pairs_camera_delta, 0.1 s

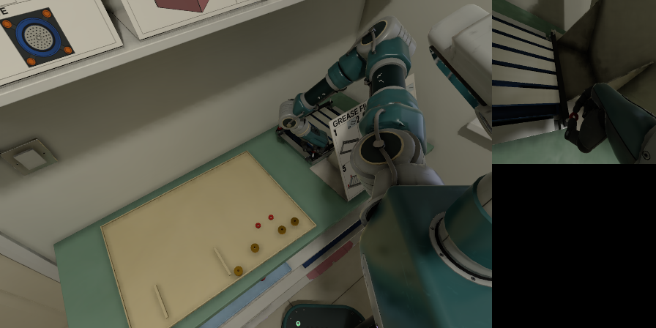R 260 -47 989, 8 65 76, 100 -3 -7, 5, tips 18 32 107, 18 60 108, 7 45 65, -10 42 58, -21 41 53. Base. Camera 1649, -7 -65 -76

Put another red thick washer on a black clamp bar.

position x=+0 y=+5 z=+4 rotation rx=+0.0 ry=-0.1 rz=+0.0 grip=-5 thumb thumb_x=+0 thumb_y=+3 thumb_z=-1 index index_x=+0 index_y=-3 index_z=-1 middle middle_x=+0 middle_y=+0 middle_z=+0 ring ring_x=+0 ring_y=-1 ring_z=-1 little little_x=+0 little_y=+0 little_z=+0 | base forward=+0 left=+0 turn_left=+0.0
